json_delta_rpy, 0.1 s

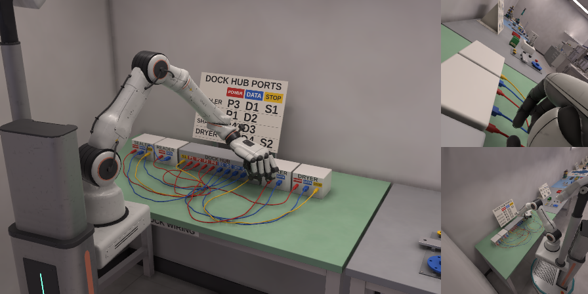R 553 -392 51, -4 -26 -96, -27 -93 26, 4, tips 24 49 154, 25 86 157, 9 63 96, -14 59 85, -31 57 77. Base. Camera -1091 -895 831, 87 36 -35, 38 -93 -1

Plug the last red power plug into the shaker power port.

{"arm": {"position": {"x": -5.8, "y": 1.0, "z": 5.4}, "grip": 0.04, "middle": {"middle_x": 0.0, "middle_y": -0.2, "middle_z": -2.7}, "little": {"little_x": 0.5, "little_y": -3.5, "little_z": 3.6}}}
